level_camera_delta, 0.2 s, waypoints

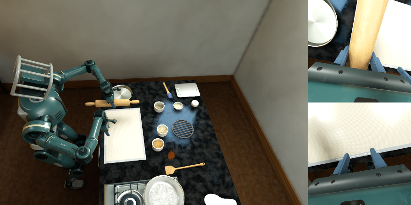R -235 1369 832, 17 99 2, 14 0 -99, 59. L -215 1320 1055, 24 97 4, 14 1 -99, 55. Base. Camera 1452, 6 77 63, 100 -8 0

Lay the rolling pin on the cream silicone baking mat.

R498481483500500499485 L526510452500500499485
